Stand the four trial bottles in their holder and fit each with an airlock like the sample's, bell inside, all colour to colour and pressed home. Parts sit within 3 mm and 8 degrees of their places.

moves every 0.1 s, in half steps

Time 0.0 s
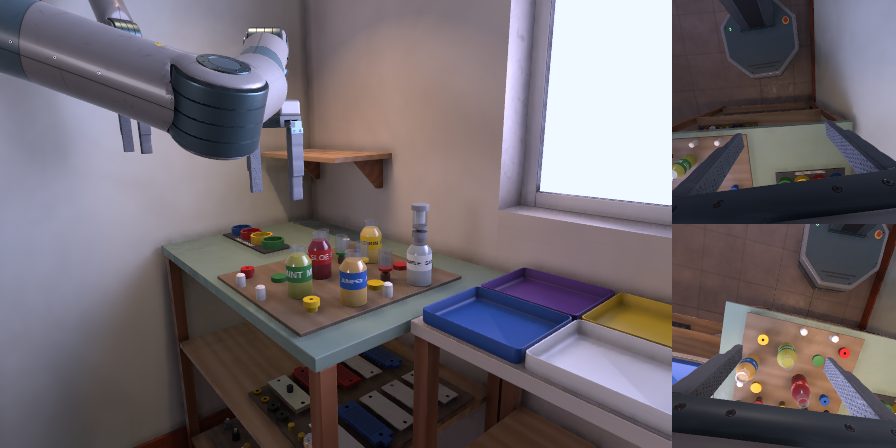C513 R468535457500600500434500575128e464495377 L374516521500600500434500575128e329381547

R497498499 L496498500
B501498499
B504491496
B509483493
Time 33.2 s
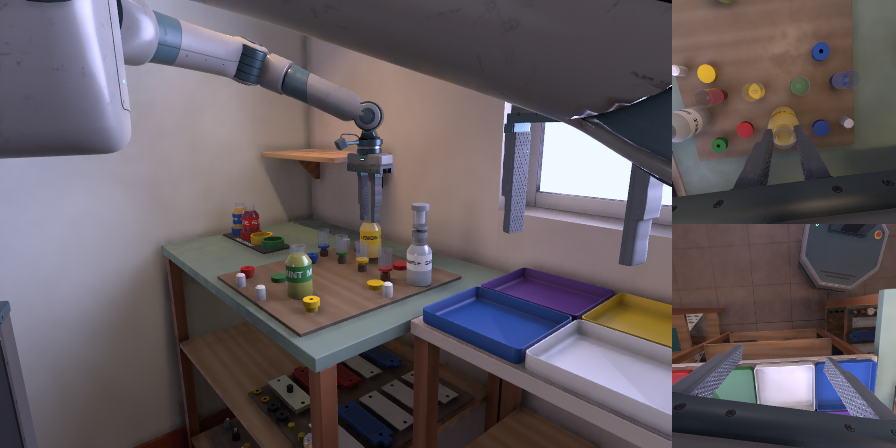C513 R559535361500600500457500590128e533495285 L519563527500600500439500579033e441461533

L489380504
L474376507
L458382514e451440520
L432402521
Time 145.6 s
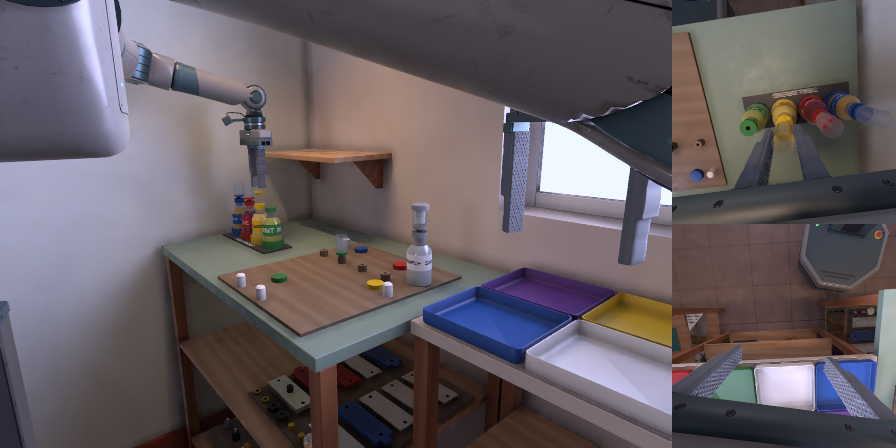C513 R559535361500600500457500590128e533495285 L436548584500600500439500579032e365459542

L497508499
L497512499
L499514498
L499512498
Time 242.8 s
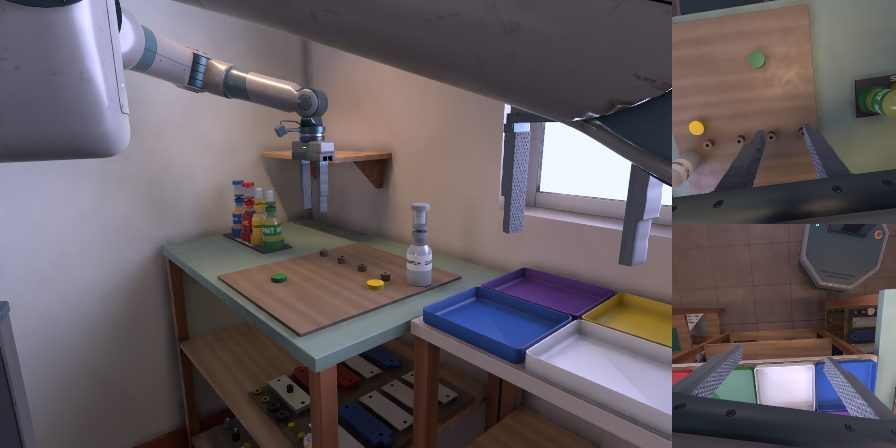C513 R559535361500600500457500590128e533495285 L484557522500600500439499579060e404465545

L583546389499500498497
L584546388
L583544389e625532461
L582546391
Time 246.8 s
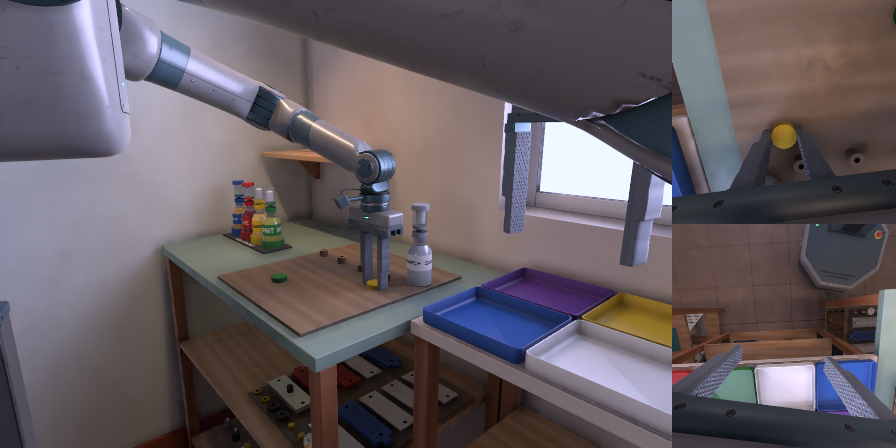C513 R559535361500600500457500590128e533495285 L518592479500600500439500579038e453489521

L490468508e497478511
L482438517e484462525
L469418535e466446542
L456416549
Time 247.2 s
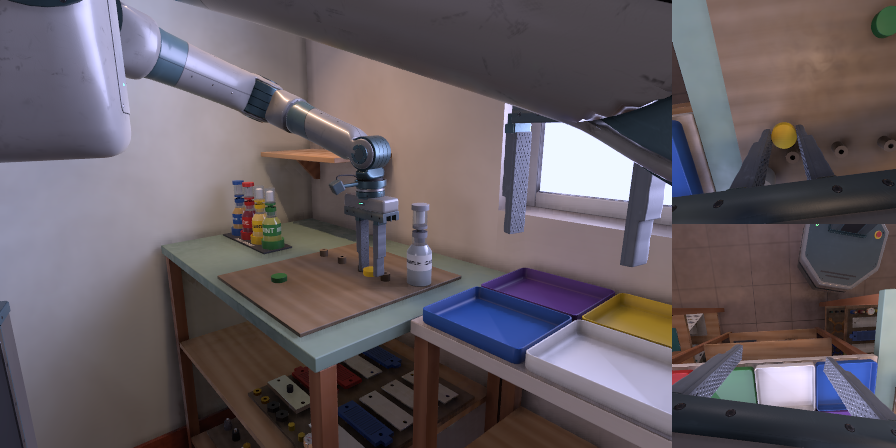C513 R559535361500600500457500590128e533495285 L515583482501600501439500579038e450484524

L444422565
L437426576
L429432587
L424434594e405450552
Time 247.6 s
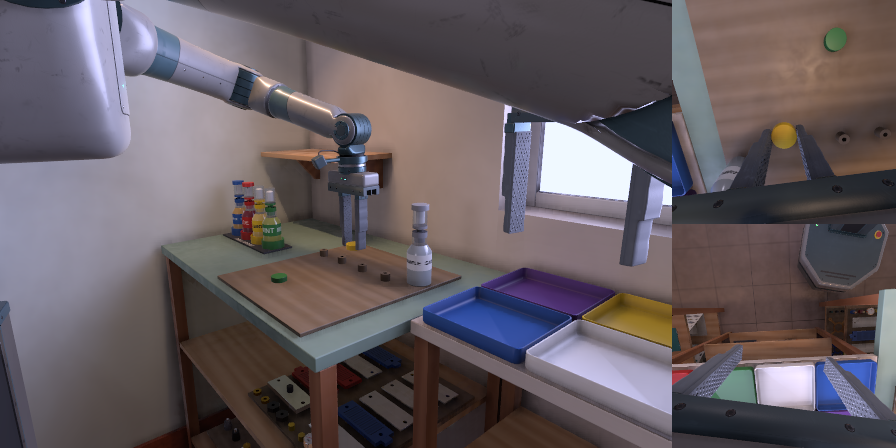C513 R559535361500600500457500590128e533495285 L505571494500600500439500579038e438476534

L419438601
L415442603
L415448603
L415454603
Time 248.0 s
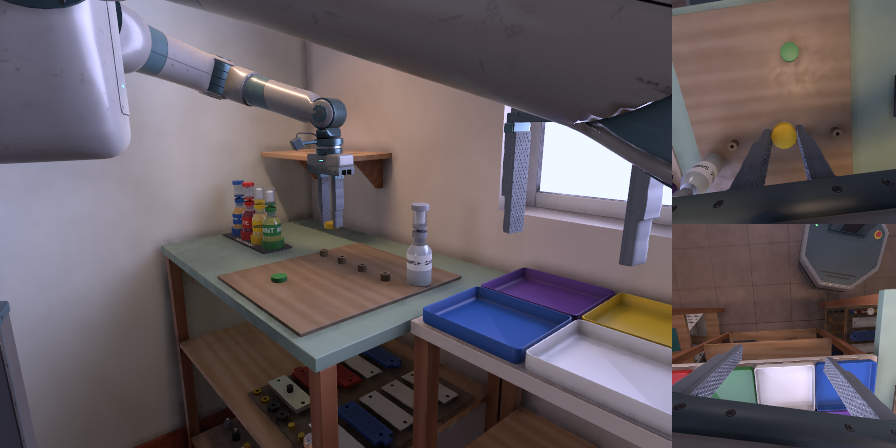C513 R559535361500600500457500590128e533495285 L494563509501600500439500579038e419469541

L416454605
L416454610e396468518
L415452611
L413450612
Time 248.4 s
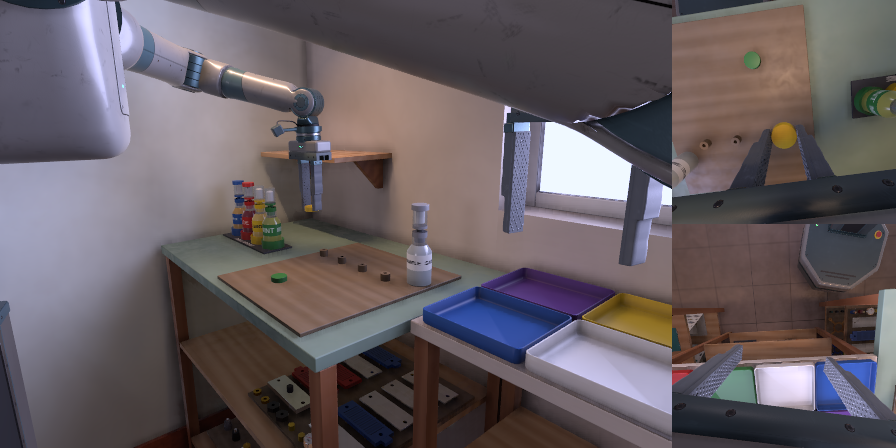C513 R559535361500600500457500590128e533495285 L479555529500600500439500579038e401464545

L412448610
L415446611
L416448612
L414450613
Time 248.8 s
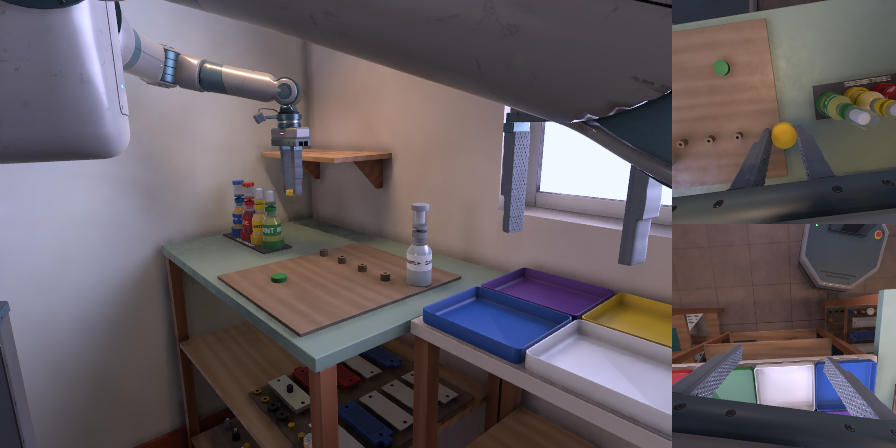C513 R559535361500600500457500590128e533495285 L465547547500600500439500579038e383461545

L411452612
L410456611
L409462609e437488489
L408468607e445490491
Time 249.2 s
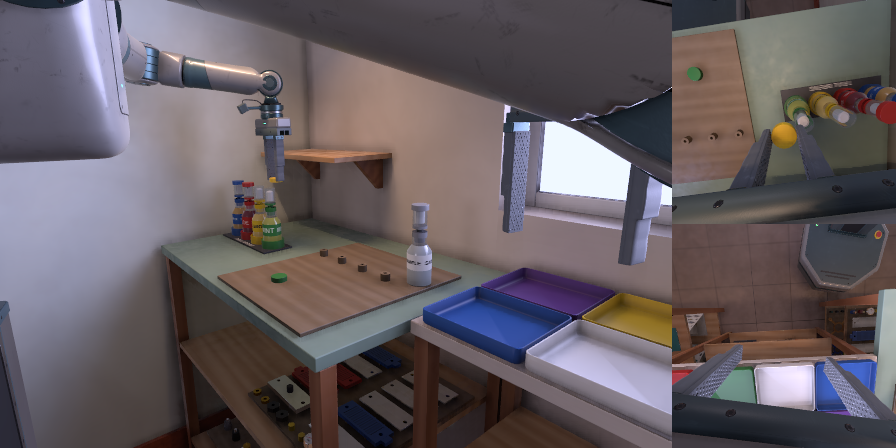C513 R559535361500600500457500590128e533495285 L451540565500600500439500579038e371460543

L409478609e456492490
L413492604
L426516586
L445534562
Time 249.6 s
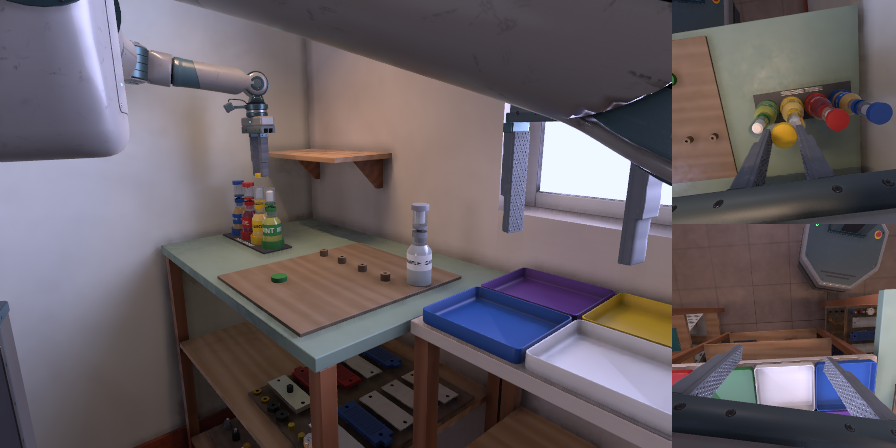C513 R559535361500600500457500590128e533495285 L438540581500600499439501579038e364459542

L466534534
hold
hold
hold
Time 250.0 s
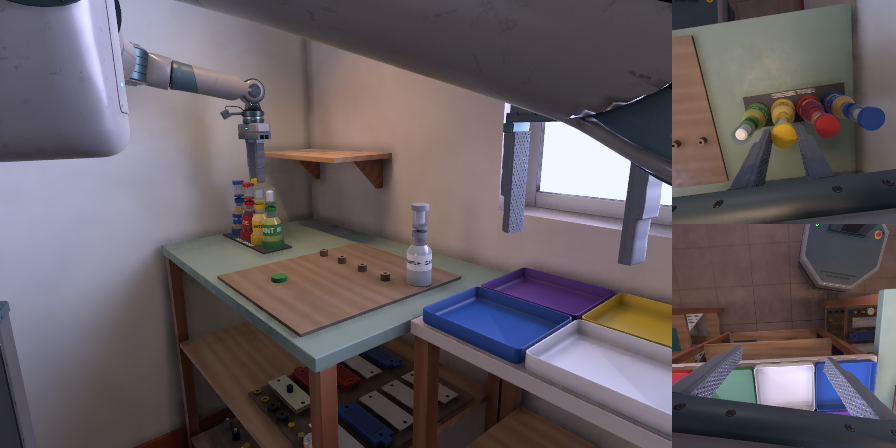C513 R559535361500600500457500590128e533495285 L435544585500600500439500579038e363460542

hold
hold
hold
hold
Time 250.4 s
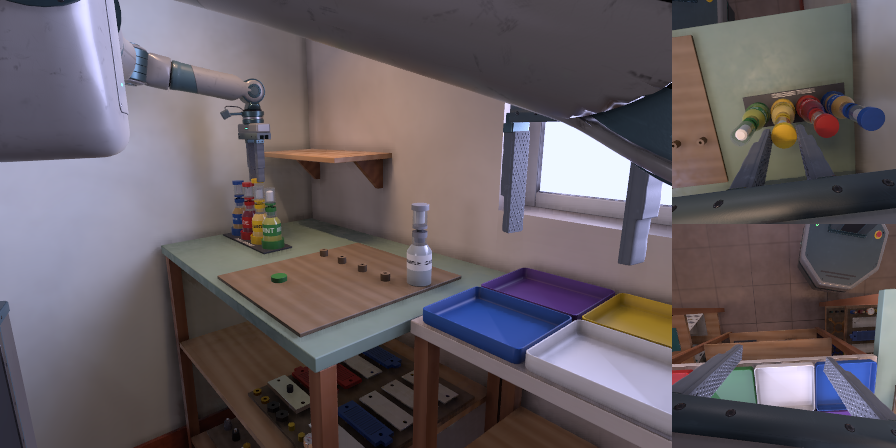C513 R559535361500600500457500590128e533495285 L435544585500600500439500579038e363460541

L502496495
hold
L502496495
hold
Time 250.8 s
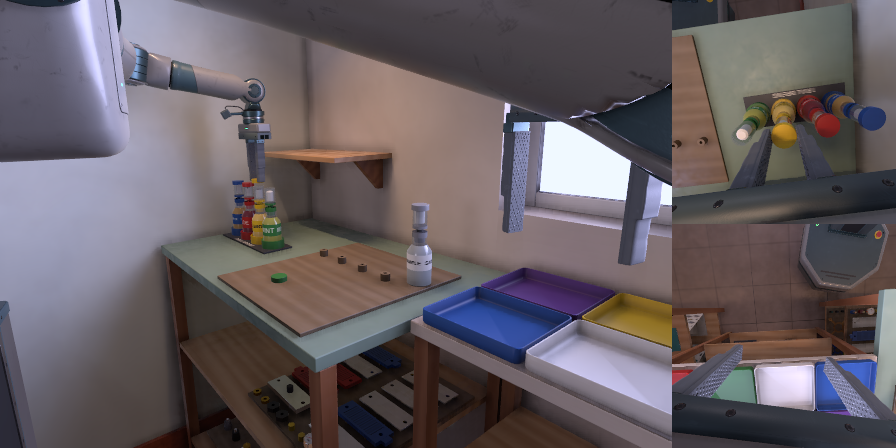C513 R559535361500600500457500590128e533495285 L435544584500600500439500579038e363460542

hold
hold
L498502496
L498506496
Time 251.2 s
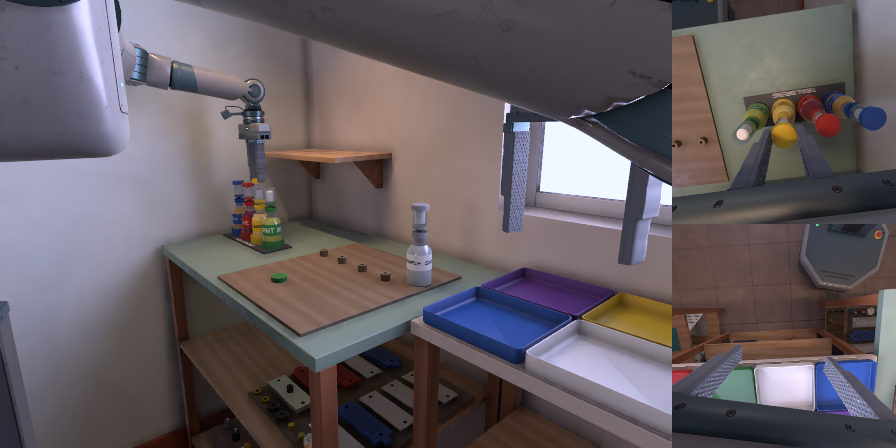C513 R559535361500600500457500590128e533495285 L435544584500600500439500579038e363460542

L498510496
L499510498
hold
hold
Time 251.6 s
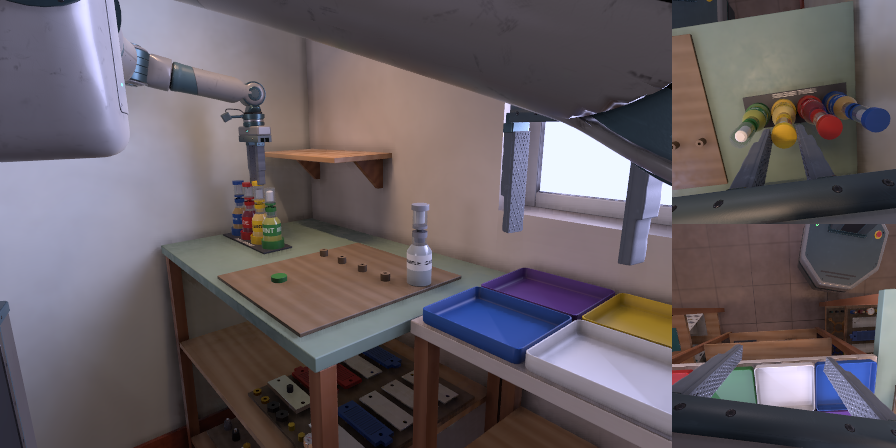C513 R559535361500600500457500590128e533495285 L435546584500600500439500579038e363460542

hold
hold
L501498497
hold
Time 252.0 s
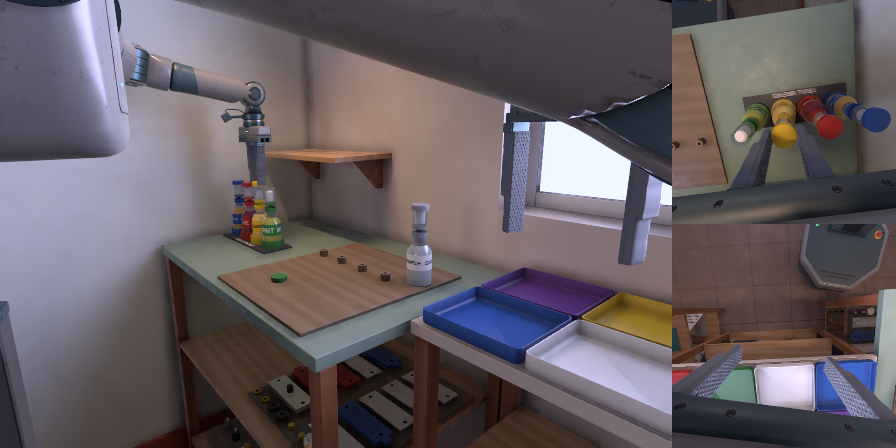C513 R559535361500600500457500590128e533495285 L435546584500600500439500579038e364460542

L501502497
L500504496
L498504496
hold
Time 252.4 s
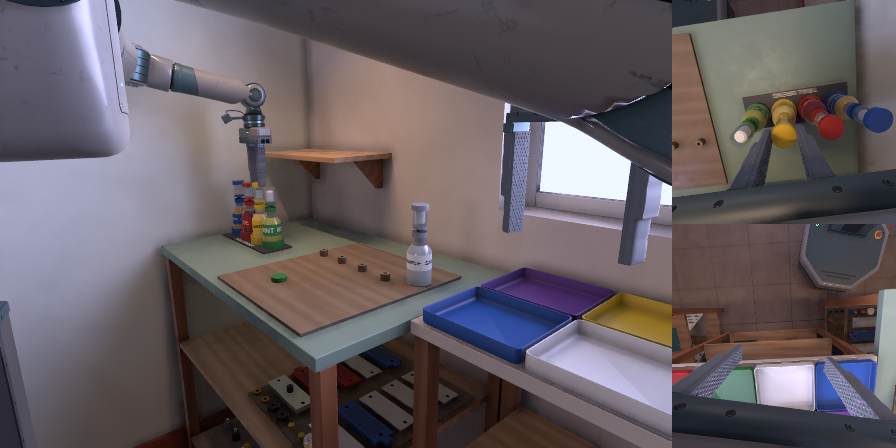C513 R559535361500600500457500590128e533495285 L436547584500600500439500579038e364460542

hold
hold
L499500498
L499504498
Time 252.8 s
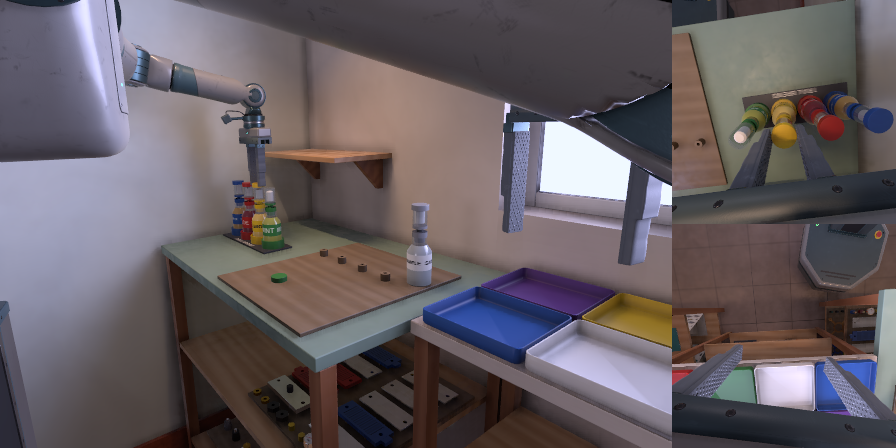C513 R559535361500600500457500590128e533495285 L435547584500600500439500579038e364460542

L501510497
L499512498
hold
L499504498
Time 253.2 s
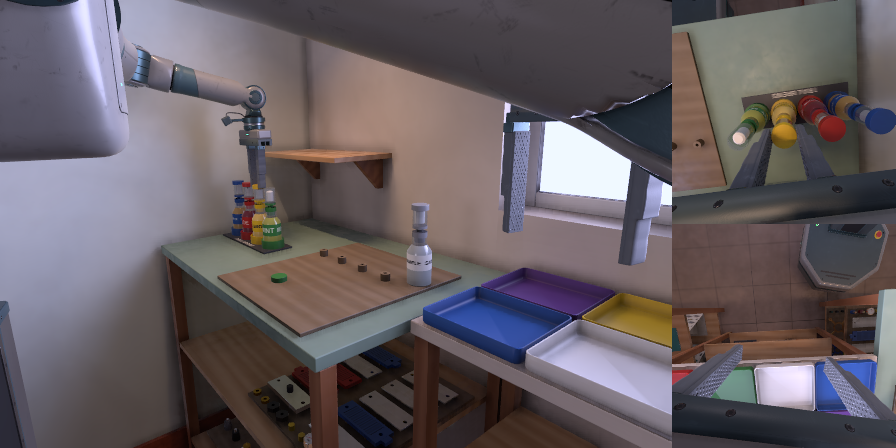C513 R559535361500600500457500590128e533495285 L436548584500600500439500579038e364460542

L499502498
L499498498
L499496498
L499494498
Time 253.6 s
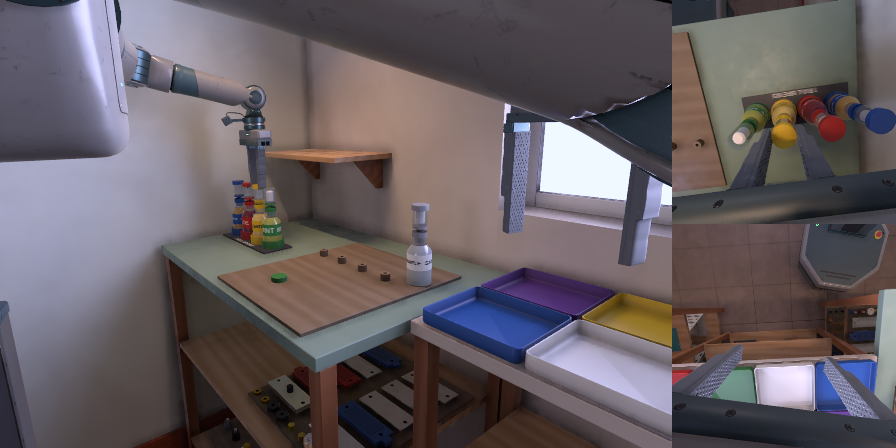C513 R559535361500600500457500590128e533495285 L436548584500600500439500579038e364460542

L499492498
hold
hold
L498494496
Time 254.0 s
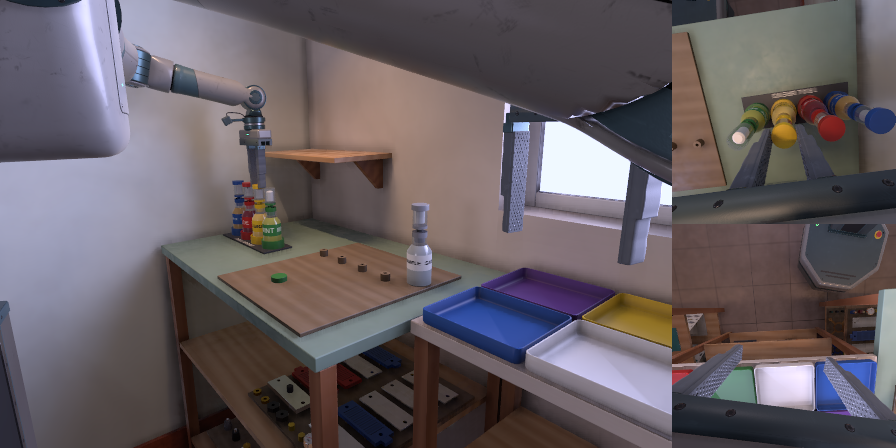C513 R559535361500600500457500590128e533495285 L436548585500600500439500579038e364460542

L498496496
L498498496
L500498496500500500517
hold
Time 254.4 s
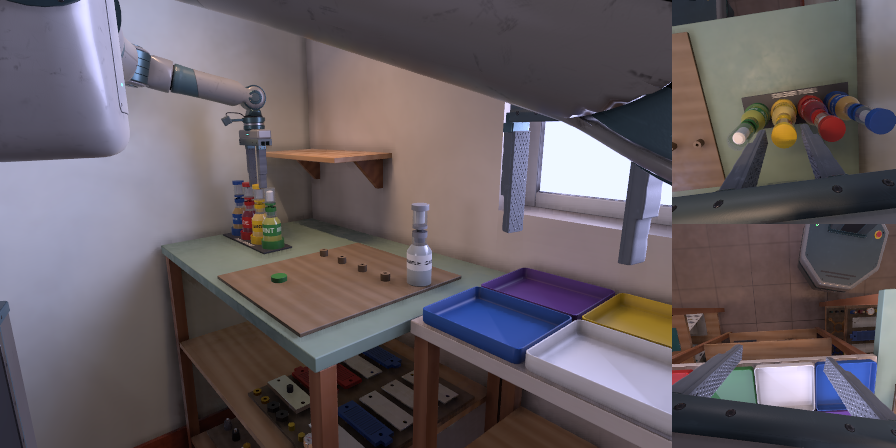C513 R559535361500600500457500590128e533495285 L436548584500600500439500579055e364460542

hold
L499498498
hold
hold
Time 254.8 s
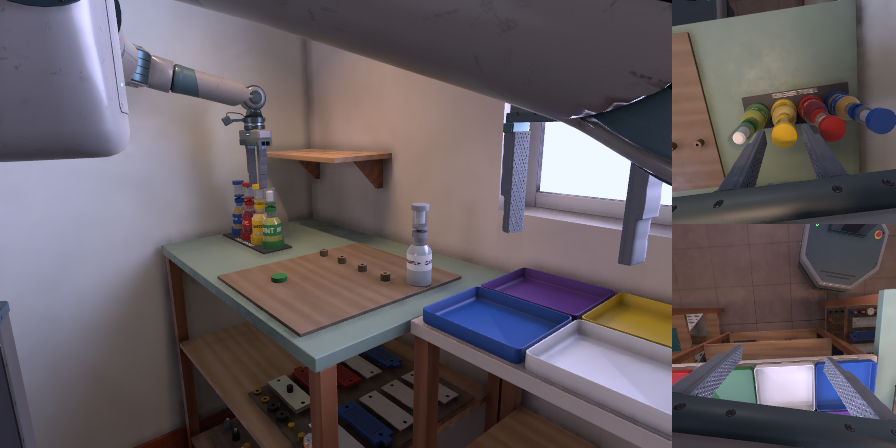C513 R559535361500600500457500590128e533495285 L436548584500600500439500579055e364460542

L499466494
L499438485
L506424460
L514434431
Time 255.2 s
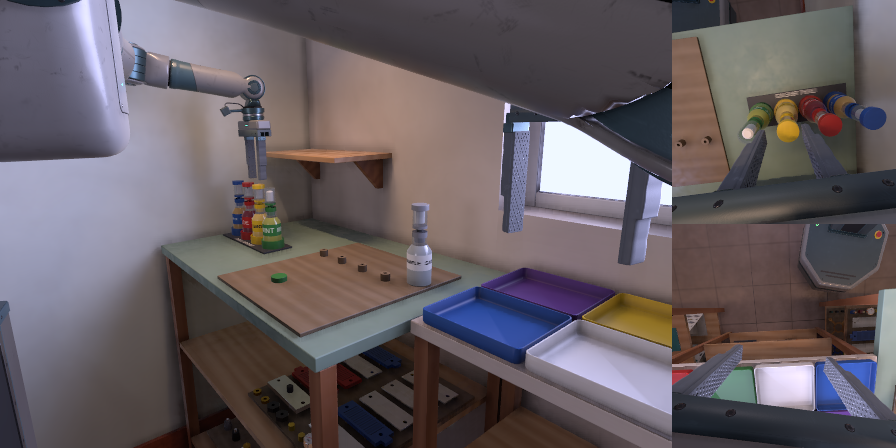C513 R559535361500600500457500590128e533495285 L436540581500600500439500579055e362459541

L529466402
L534502383
L537532375
L536548373497500499504
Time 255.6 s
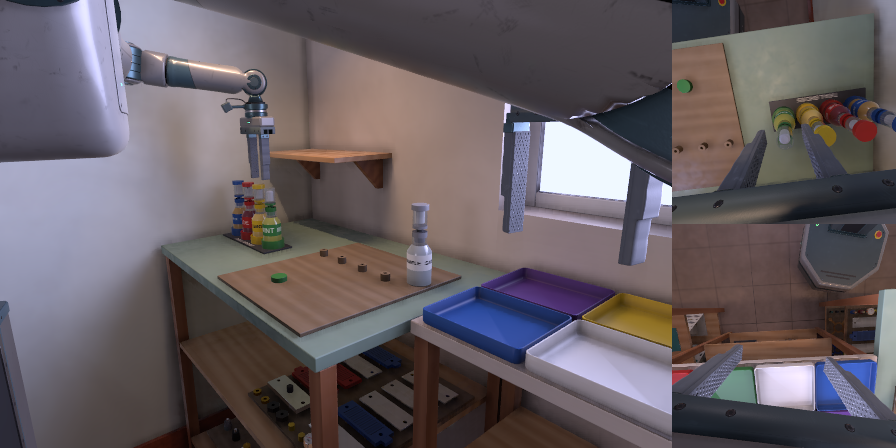C513 R559535361500600500457500590128e533495285 L442540564500600501439499579055e360459541

L531554374
L527556374e525506509
L527556374499500498497e535506510
L530556372
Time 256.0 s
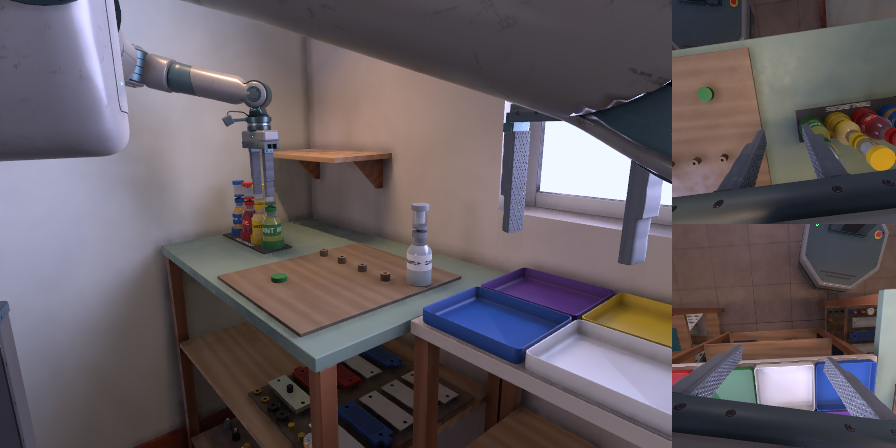C513 R559535361500600500457500590128e533495285 L447550544500600501439499579056e364460542

L532558371
L532560371
L533562373
L534562374
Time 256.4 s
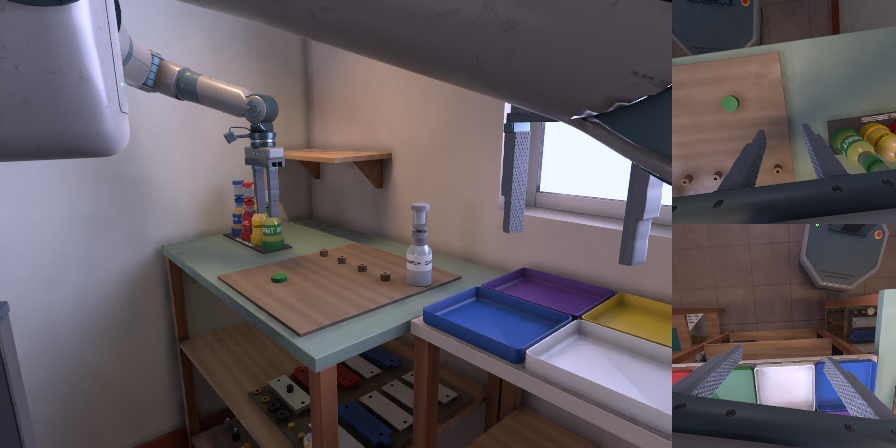C513 R559535361500600500457500590128e533495285 L451559526500600501439499579056e373463544

L534564374498500501505e597534511
L532566375e604538507
L531576381500500500497e612546500
L531584390
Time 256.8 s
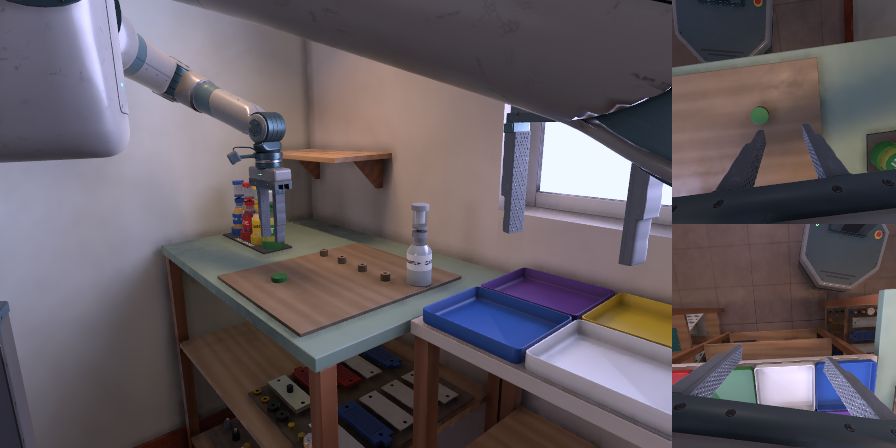C513 R559535361500600500457500590128e533495285 L458572504500600501439499579058e389470545

L524586411
L516580437
L507556462
hold
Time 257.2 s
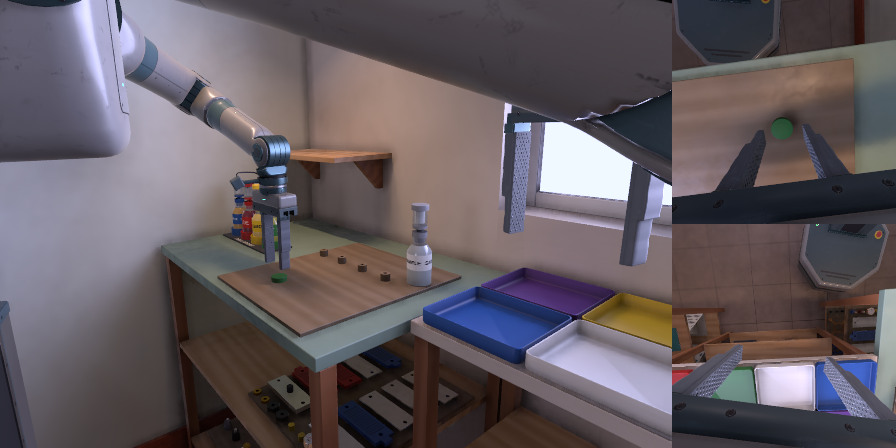C513 R559535361500600500457500590128e533495285 L461584494500600501439499579058e402479543

hold
hold
hold
hold
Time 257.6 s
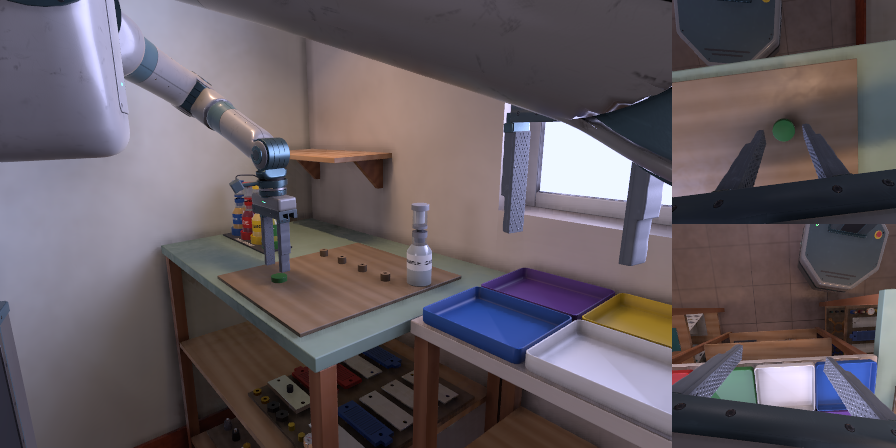C513 R559535361500600500457500590128e533495285 L461584494500600501439499579058e403480543

hold
hold
L498500501
hold
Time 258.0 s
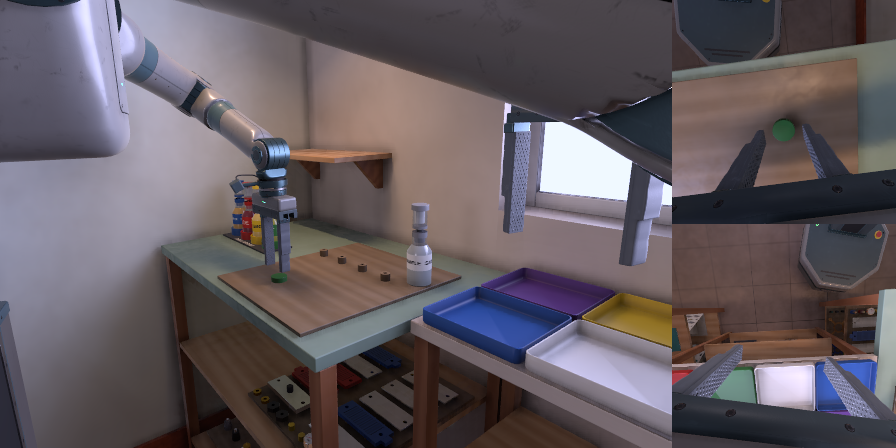C513 R559535361500600500457500590128e533495285 L461584494500600501439500579058e403480543

hold
L498498501
hold
hold
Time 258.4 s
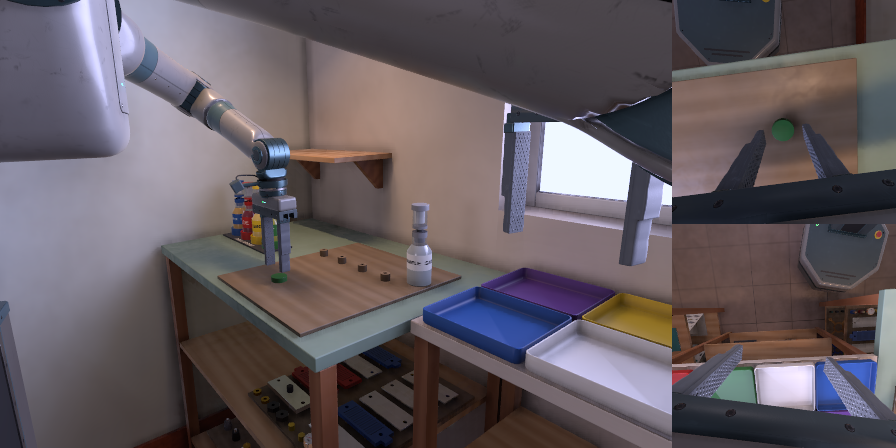C513 R559535361500600500457500590128e533495285 L461585494500600501439499579058e402480543

hold
L499514498
L500530500
L499540498
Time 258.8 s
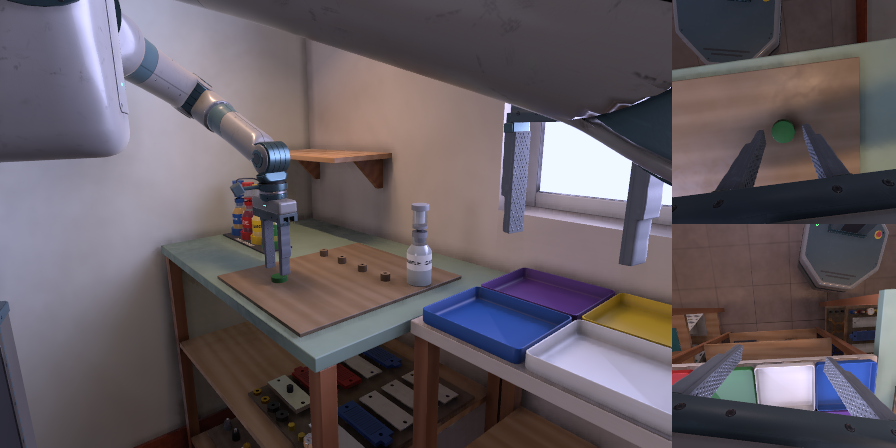C513 R559535361500600500457500590128e533495285 L461587494500600500439500579058e403481542

L498538501
L497526499
L497514499
hold
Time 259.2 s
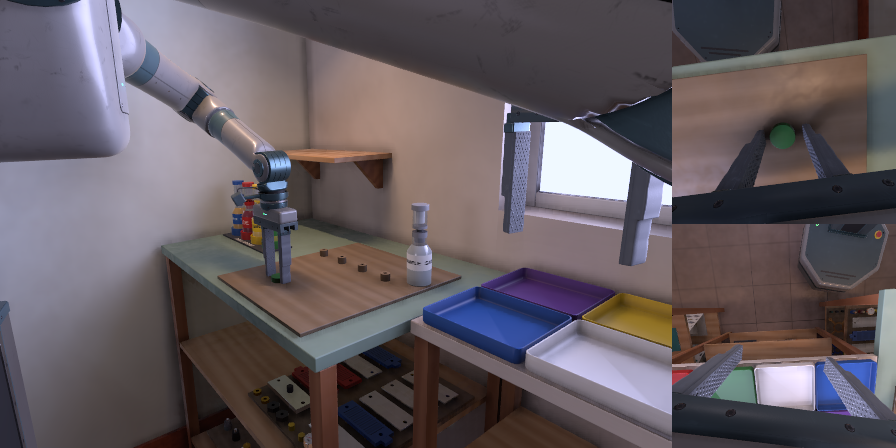C513 R559535361500600500457500590128e533495285 L461592494500600501439499579058e404483542

hold
hold
L499498498499500498477
hold
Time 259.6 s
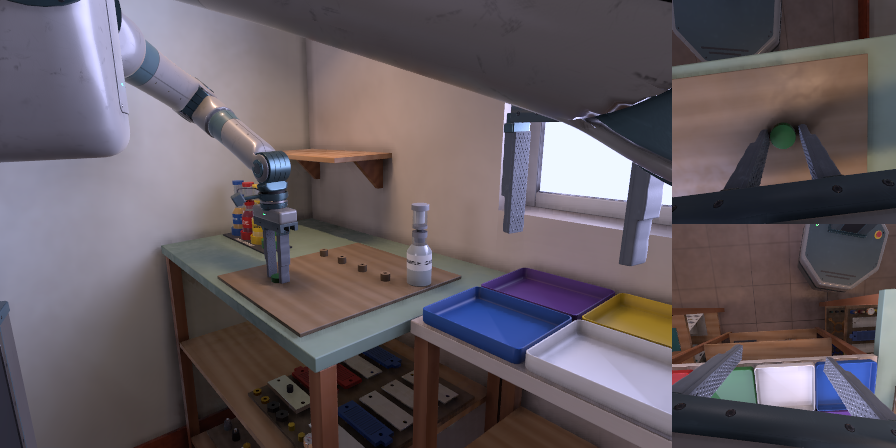C513 R559535361500600500457500590128e533495285 L461592494500600500439500579038e404483542

hold
hold
hold
L498500501500500500497
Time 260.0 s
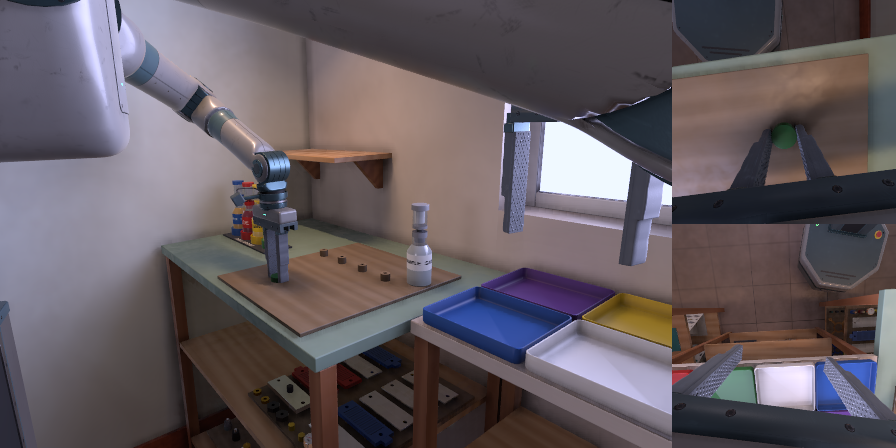C513 R559535361500600500457500590128e533495285 L461592494501600500439500579038e403483542

hold
hold
hold
L498464501e502480504
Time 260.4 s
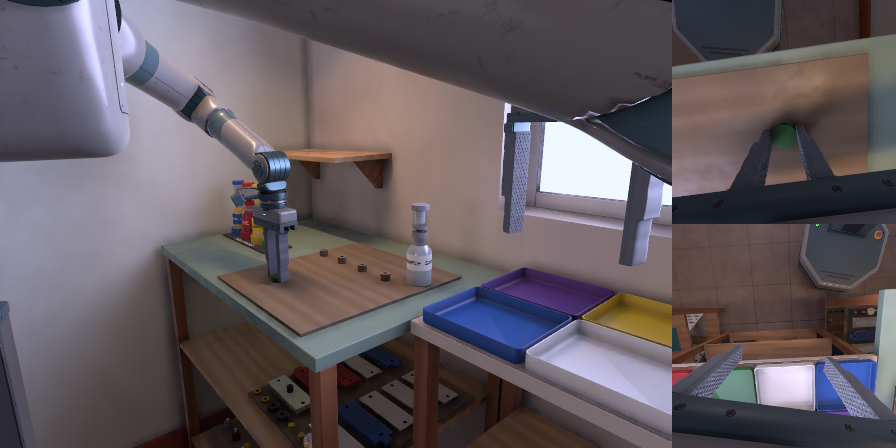C513 R559535361500600500457500590128e533495285 L461592494500600500439500579038e403483542

L499432503e491462509
L500402512e480444513
L496394523e466440514
L494396540e457440512
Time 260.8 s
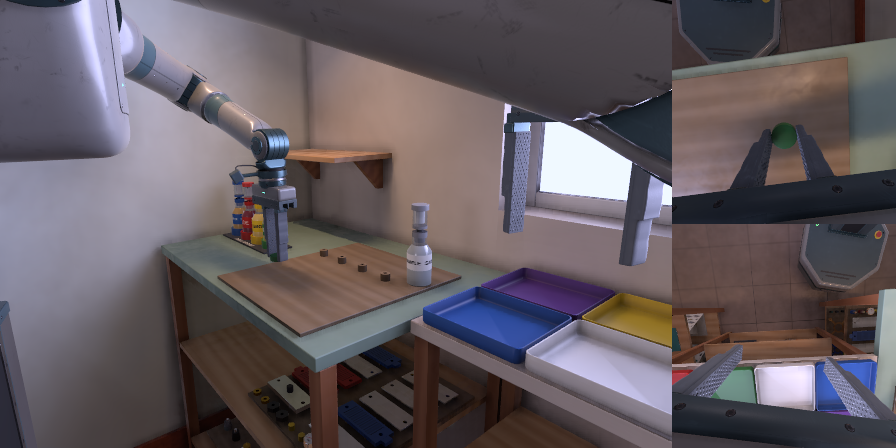C513 R559535361500600500457500590128e533495285 L461577497501600500439500579038e400476544

L490400558e443448508
L487410580e430450506
L480418602
L475430616
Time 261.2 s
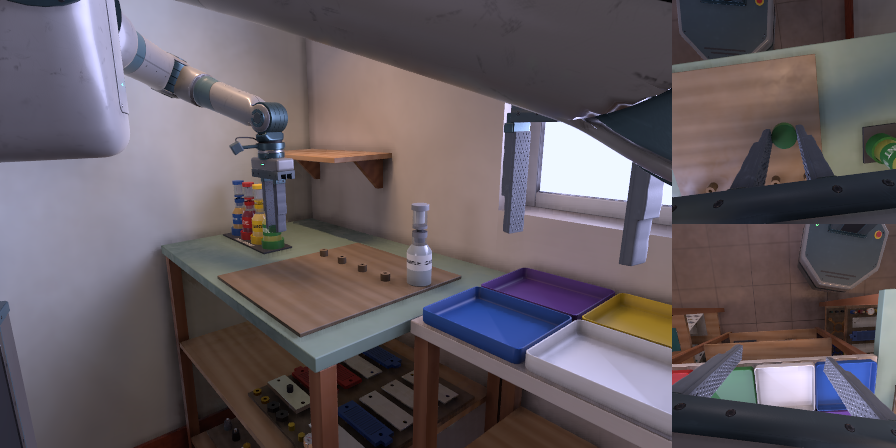C513 R559535361500600500457500590128e533495285 L459563510501600500439500579038e388467545

L471436623
L469440626
L470438628
L470438628
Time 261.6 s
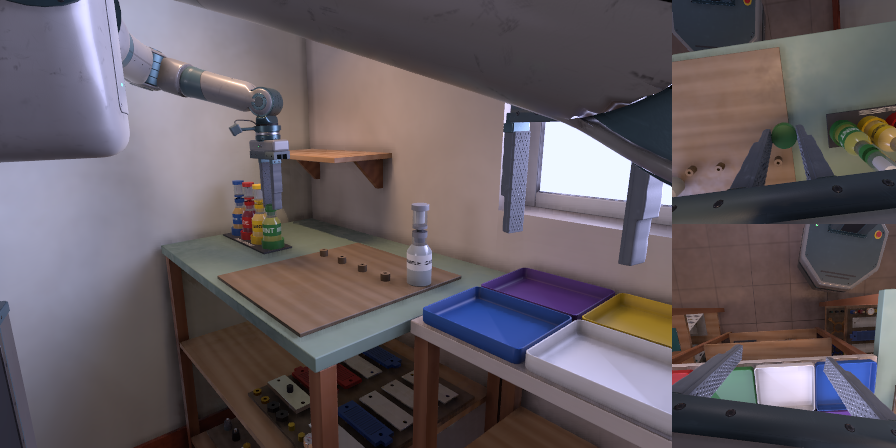C513 R559535361500600500457500590128e533495285 L454553531501600500439501579038e374462544

L473438626
L473436626
L474434628
L473442631
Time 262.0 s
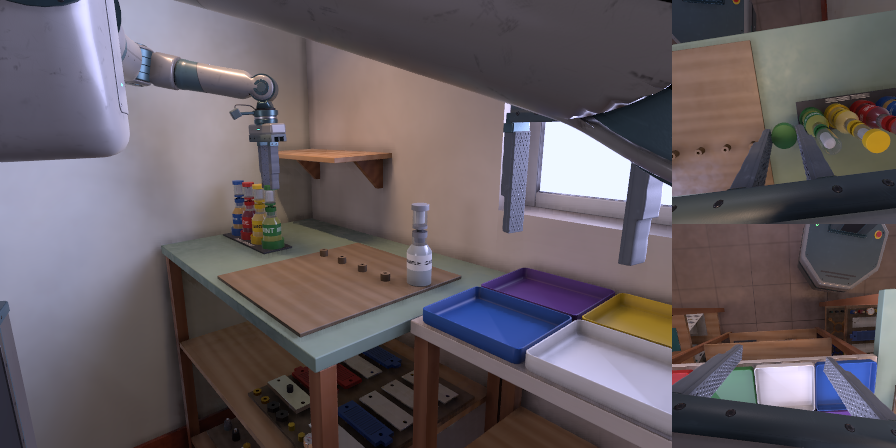C513 R559535361500600500457500590128e533495285 L450543552501600499439501579038e367460543

L475458630
L481488606
L485516577
L490524544e516500505
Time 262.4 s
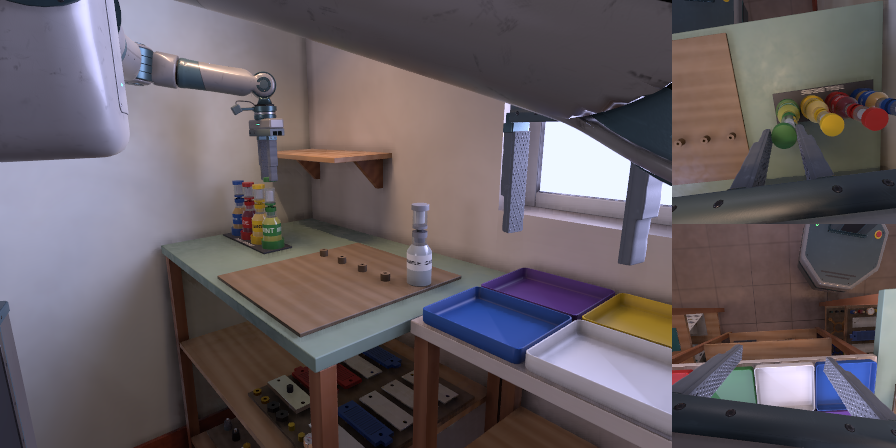C513 R559535361500600500457500590128e533495285 L447542569501600499439501579038e367460542

Le513496507
L497504506503500501500
hold
hold
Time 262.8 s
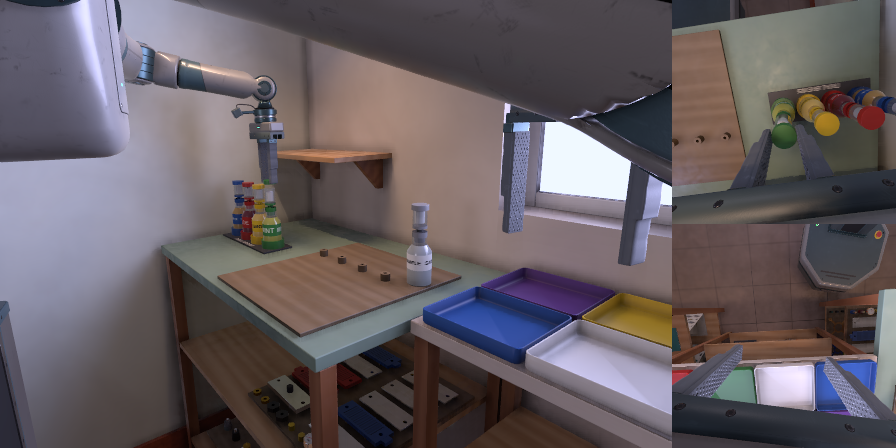C513 R559535361500600500457500590128e533495285 L447543570500600500439500579038e368459543

hold
hold
L497504495
L496508493
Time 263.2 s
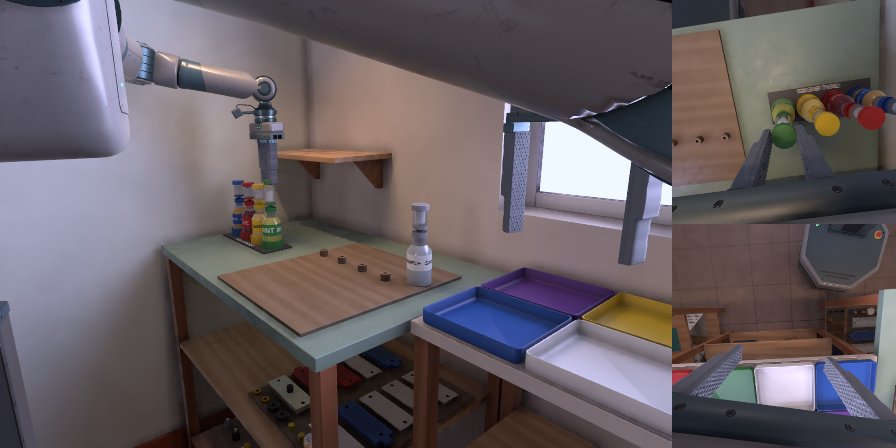C513 R559535361500600500457500590128e533495285 L447544570500600500439500579038e368459543

L496514493
L497514495
L498510496
hold
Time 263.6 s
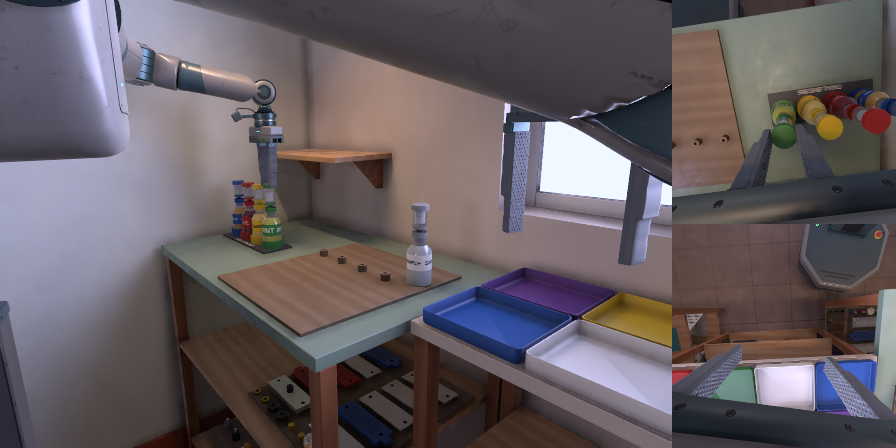C513 R559535361500600500457500590128e533495285 L446546570500600500439500579038e368460543

hold
hold
hold
hold
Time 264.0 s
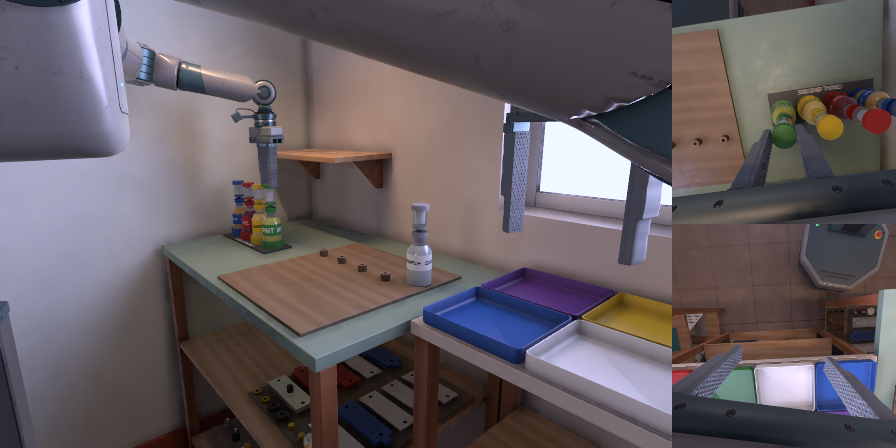C513 R559535361500600500457500590128e533495285 L446546570500600500439500579038e368460543

L500498496
L499496494
hold
hold
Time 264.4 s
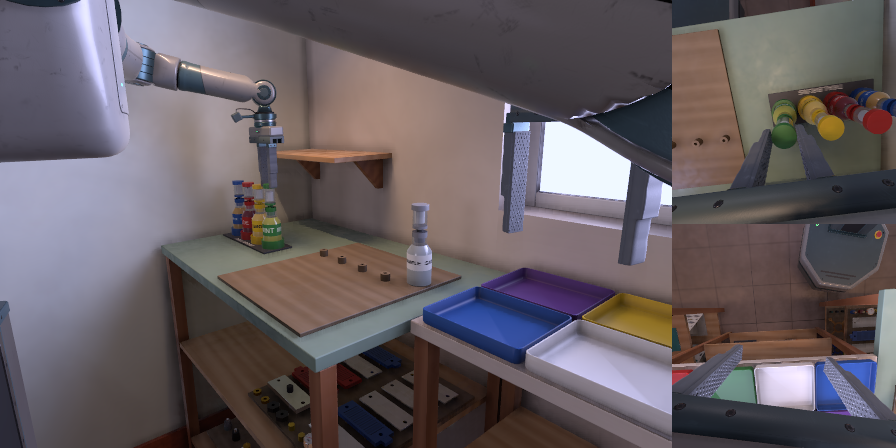C513 R559535361500600500457500590128e533495285 L446546569500600500439500579038e368460543

hold
hold
hold
L497498499
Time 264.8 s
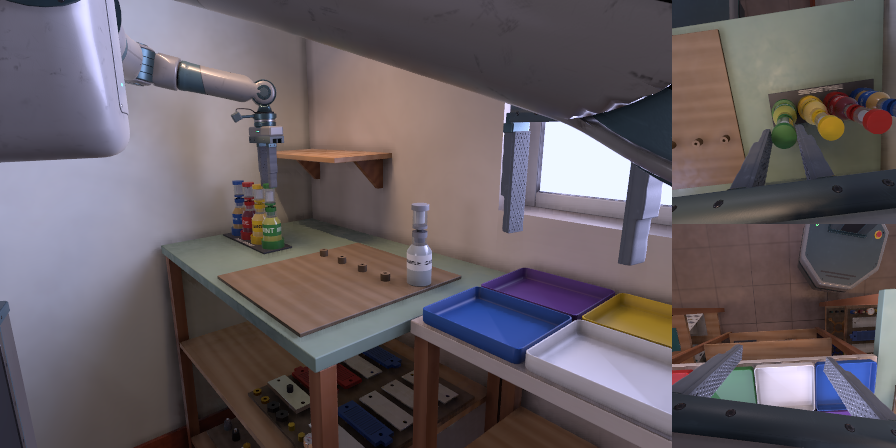C513 R559535361500600500457500590128e533495285 L446546569500600500439500579038e367460543

hold
hold
hold
hold
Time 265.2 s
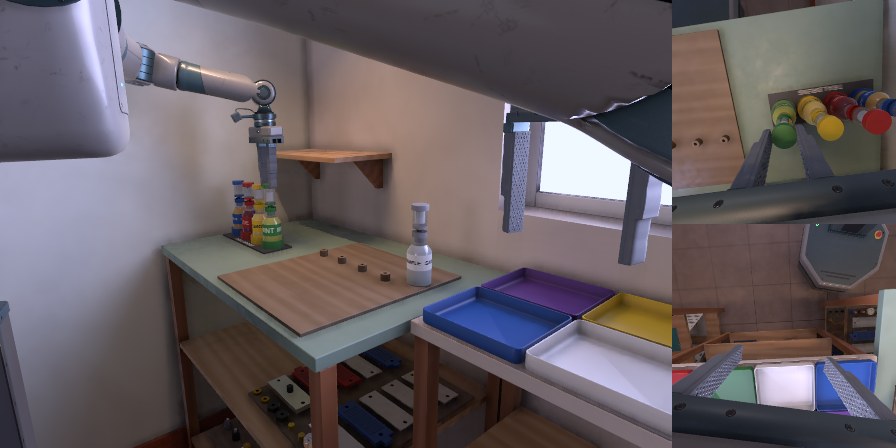C513 R559535361500600500457500590128e533495285 L446546570500600500439500579038e367460543

hold
L499500498
L499502498
hold
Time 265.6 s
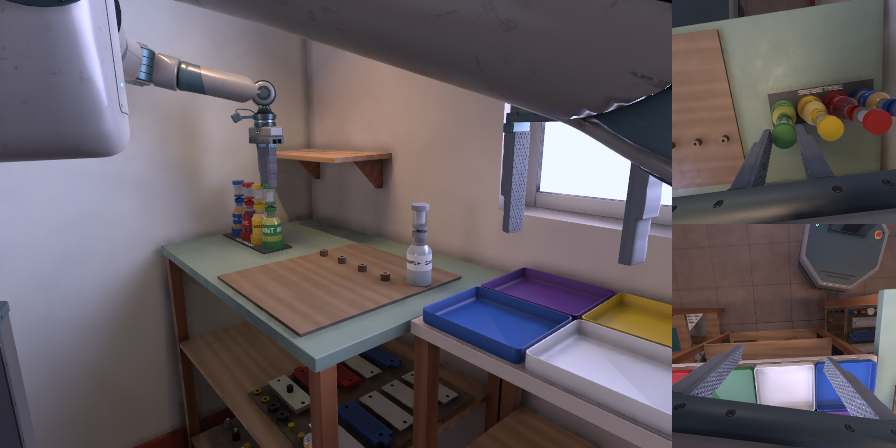C513 R559535361500600500457500590128e533495285 L446547570500600500439500579038e367460543

hold
hold
hold
L498502496
